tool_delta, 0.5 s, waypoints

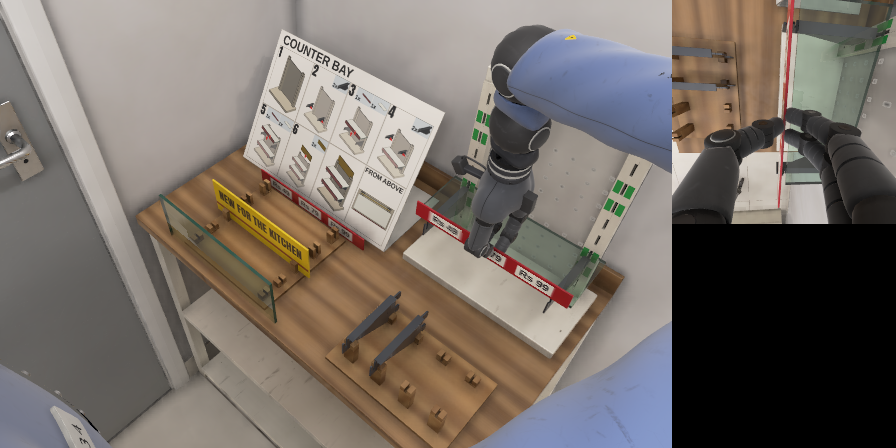R 253 750 618, 6 100 6, 68 -9 73, 0, tips 0 -10 175, 15 9 177, -15 9 177. Camera 934, 0 75 66, 100 0 0

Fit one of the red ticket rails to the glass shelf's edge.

R500503511t500517491i500485493m500485493
